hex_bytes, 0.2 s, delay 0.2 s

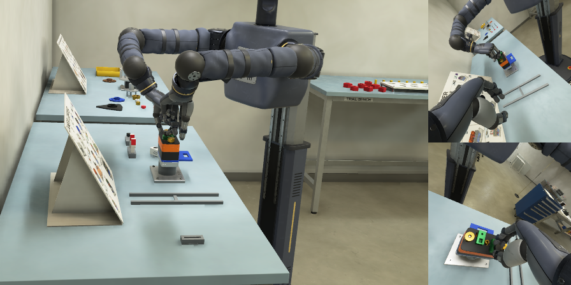R -119 481 1850, 0 100 0, 99 0 -11, 8, tips 14 34 124, 24 57 125, 6 58 125, -10 40 60, -21 40 55. L -59 403 1537, 0 100 0, 30 0 -96, 26, tips 14 -26 124, 24 -67 125, 6 -67 125, -10 -40 66, -22 -39 60. Base. Camera 1490, 2 27 96, 100 -8 0

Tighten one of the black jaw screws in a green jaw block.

8088068027F1808C0EFFF8008008008008008008008008008018077ED7FE8077F2800800800800800800B9E800800800800800800800800800800800800800800800800800800
